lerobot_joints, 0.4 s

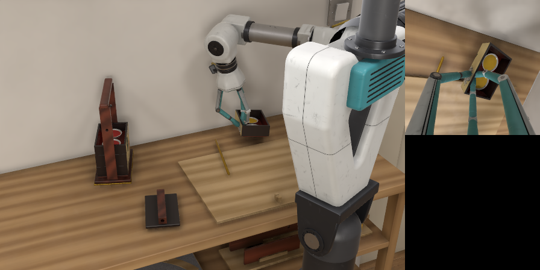R joints 54 48 -54 73 -129 97 -33, 574 -405 66, -4 -26 -96, -63 -74 23, 0, tips 0 -8 198, 3 3 200, -4 3 199. Torso joints 499. Base. Camera -394 725 878, 61 -61 -50, -71 -70 -1
{"j1.pos": 54.0, "j2.pos": 47.6, "j3.pos": -54.4, "j4.pos": 73.4, "j5.pos": -128.5, "j6.pos": 97.0, "j7.pos": -32.8, "grip.pos": 0, "thumb_x.pos": 0.0, "thumb_y.pos": -8.4, "thumb_z.pos": 197.7, "index_x.pos": 3.3, "index_y.pos": 3.4, "index_z.pos": 199.5, "middle_x.pos": -3.7, "middle_y.pos": 3.4, "middle_z.pos": 199.2, "t1.pos": 499.4, "forward.pos": 0.0, "left.pos": 0.0, "turn_left.pos": 0.0}

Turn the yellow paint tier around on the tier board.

{"j1.pos": 52.8, "j2.pos": 48.5, "j3.pos": -54.6, "j4.pos": 78.4, "j5.pos": -129.2, "j6.pos": 100.0, "j7.pos": -24.4, "grip.pos": 24, "thumb_x.pos": 0.0, "thumb_y.pos": 16.2, "thumb_z.pos": 186.5, "index_x.pos": -29.4, "index_y.pos": -17.1, "index_z.pos": 179.3, "middle_x.pos": 28.0, "middle_y.pos": -16.0, "middle_z.pos": 179.3, "t1.pos": 499.5, "forward.pos": 0.0, "left.pos": 0.0, "turn_left.pos": 0.0}
